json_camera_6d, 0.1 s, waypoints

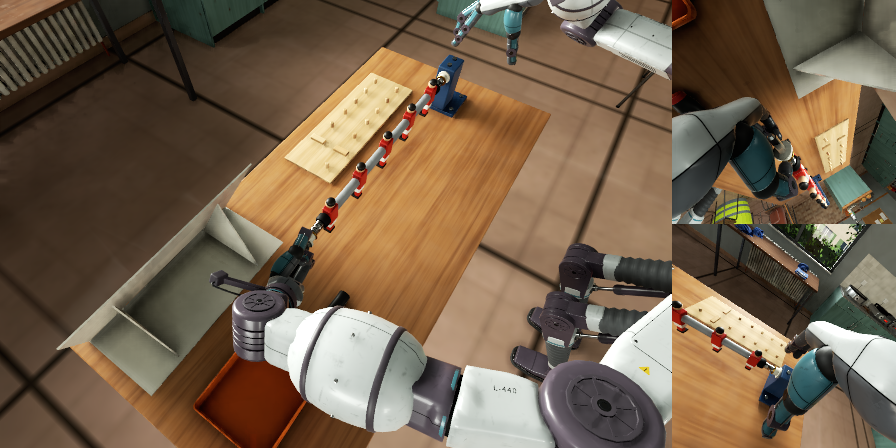R 366 -434 938, -1 54 84, -82 -48 30, 119, tips 21 -14 152, 30 130 154, 6 130 155. L -57 32 800, 42 -78 47, 9 -48 -87, 25, tips 24 -27 133, 25 -89 135, 9 -55 93. Camera 1619, 1 -54 -84
{"right": {"position": [0.366, -0.434, 0.938], "rotation": [-0.567, 0.693, -0.447, -0.824, -0.482, 0.299], "gripper": 0.119, "thumb": [0.021, -0.014, 0.152], "index": [0.030, 0.130, 0.154], "middle": [0.006, 0.130, 0.155]}, "left": {"position": [-0.057, 0.032, 0.800], "rotation": [-0.905, -0.405, 0.130, 0.090, -0.481, -0.872], "gripper": 0.025, "thumb": [0.024, -0.027, 0.133], "index": [0.025, -0.089, 0.135], "middle": [0.009, -0.055, 0.093]}}

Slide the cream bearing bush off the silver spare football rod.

{"right": {"position": [0.366, -0.434, 0.938], "rotation": [-0.567, 0.692, -0.447, -0.824, -0.482, 0.299], "gripper": 0.119, "thumb": [0.021, -0.014, 0.152], "index": [0.030, 0.130, 0.154], "middle": [0.006, 0.130, 0.155]}, "left": {"position": [-0.058, 0.033, 0.802], "rotation": [-0.905, -0.406, 0.130, 0.090, -0.481, -0.872], "gripper": 0.018, "thumb": [0.024, -0.031, 0.133], "index": [0.025, -0.085, 0.135], "middle": [0.009, -0.055, 0.093]}}
